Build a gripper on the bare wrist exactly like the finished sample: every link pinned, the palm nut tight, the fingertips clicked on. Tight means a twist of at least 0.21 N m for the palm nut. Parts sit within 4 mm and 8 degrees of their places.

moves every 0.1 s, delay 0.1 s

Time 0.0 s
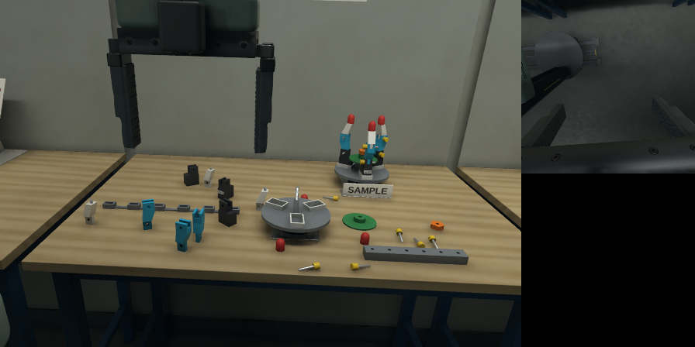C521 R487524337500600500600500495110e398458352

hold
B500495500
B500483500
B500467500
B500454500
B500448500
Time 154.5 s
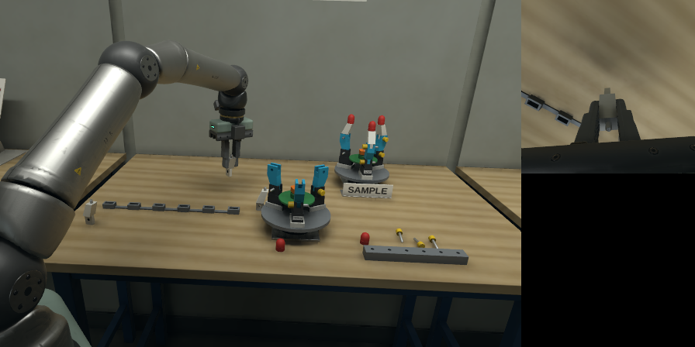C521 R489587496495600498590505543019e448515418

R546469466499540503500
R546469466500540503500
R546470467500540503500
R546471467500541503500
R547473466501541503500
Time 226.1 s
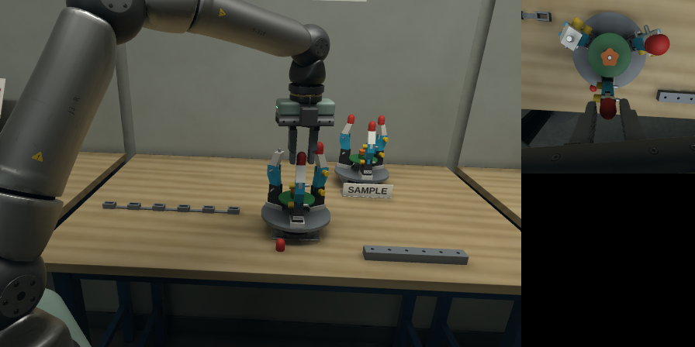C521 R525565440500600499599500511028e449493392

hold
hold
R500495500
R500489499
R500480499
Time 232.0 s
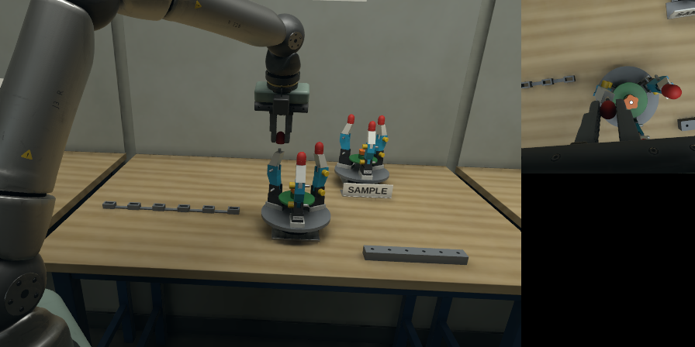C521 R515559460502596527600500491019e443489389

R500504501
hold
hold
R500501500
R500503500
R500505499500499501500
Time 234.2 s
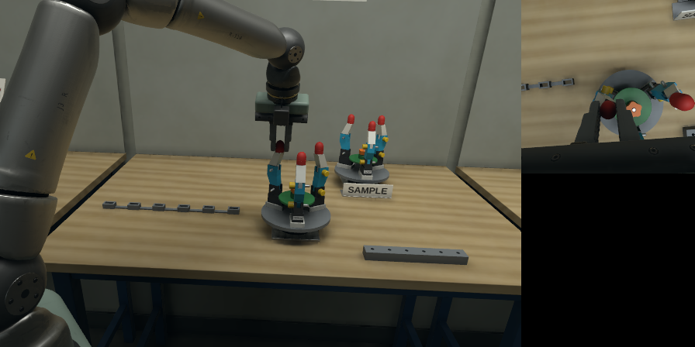C521 R515564461502596528600500492019e443490390

hold
hold
R500498500
hold
hold
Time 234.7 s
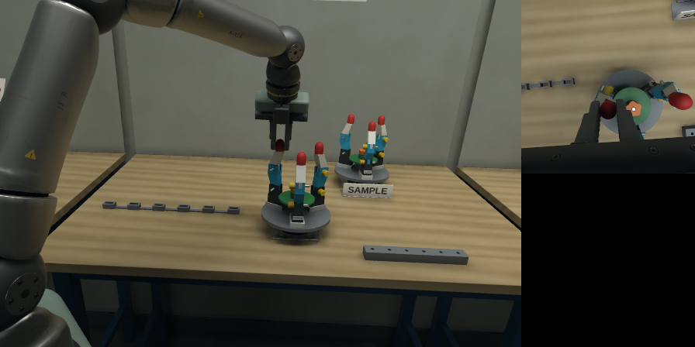C521 R515563461502596528600500492019e443490390

R500501500
R500503500
hold
R500501500500500500510
R500501500500500500509
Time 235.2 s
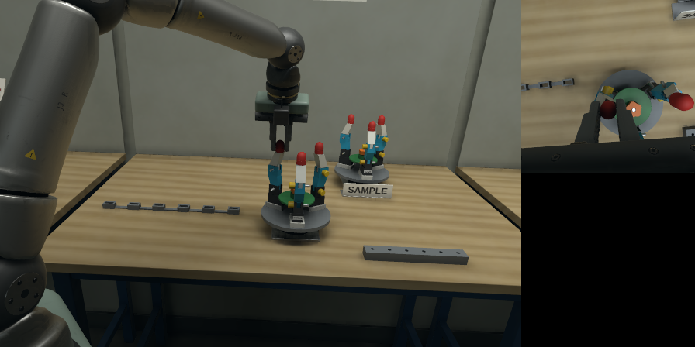C521 R515564461502596528600500492021e443490390

hold
hold
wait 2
R500497500
R500494500
R500486500
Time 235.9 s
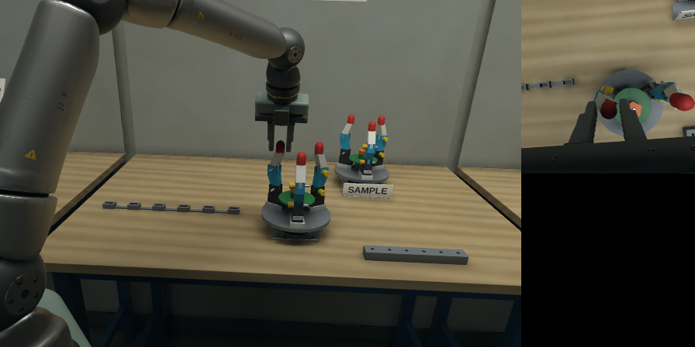C521 R515563461502596528600500492028e443490390

R500478499500500500540
R499471497499500500540
R499467493497500500537
R498466481493500500500
R496468468488500501500
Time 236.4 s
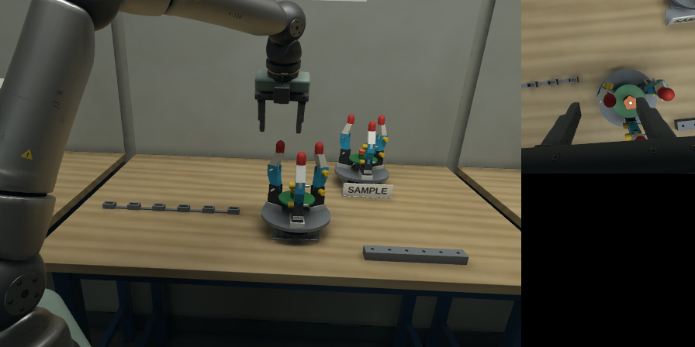C521 R514549458502597525600500492070e442488387

R495471460485500501500
R495475459484500501500
R496483470488500501500
R498492483493500501500
R499498493
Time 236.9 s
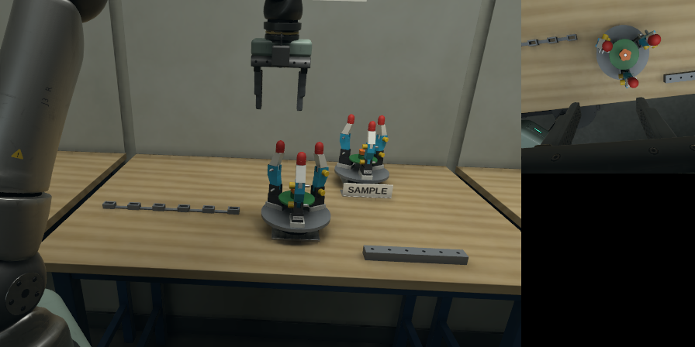C521 R512536439500600501600500492070e441486383

hold
hold
hold
hold
hold
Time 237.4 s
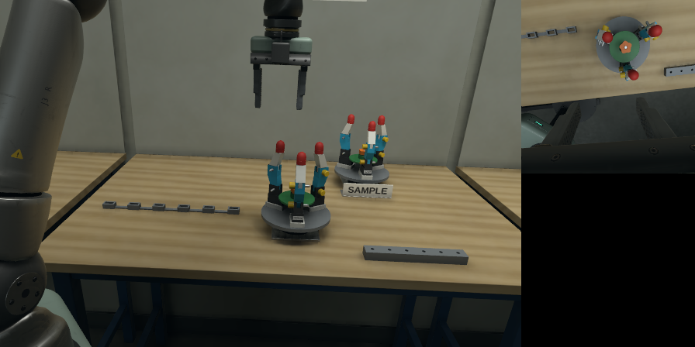C521 R512536439500600500600500492070e441486383

hold
hold
hold
hold
hold
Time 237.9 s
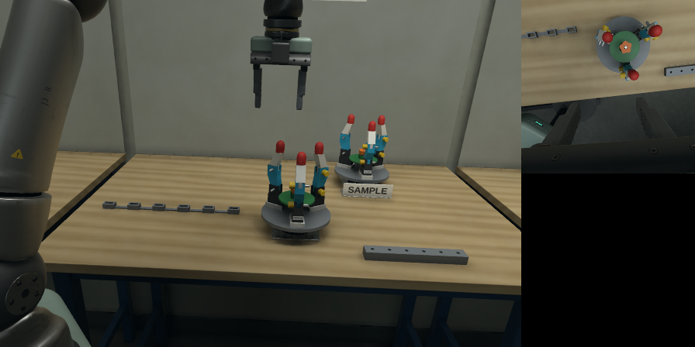C521 R512536439500600500600500492070e441486383

done
